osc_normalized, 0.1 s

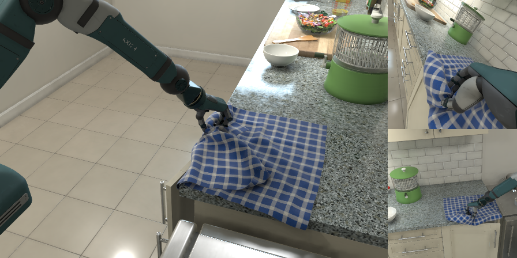R 555 -398 946, 18 6 -98, 60 -80 6, 30, tips 15 24 124, 21 70 125, 4 69 125. Camera -310 -640 1523, 79 27 -55, 33 -94 1

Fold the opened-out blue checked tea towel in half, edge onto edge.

[0.000, 0.000, 0.000, 0.000, 0.000, 0.000, 0.34, 0.004, 0.009, -0.002, 0.001, -0.007, 0.000, 0.000, 0.000, 0.000]
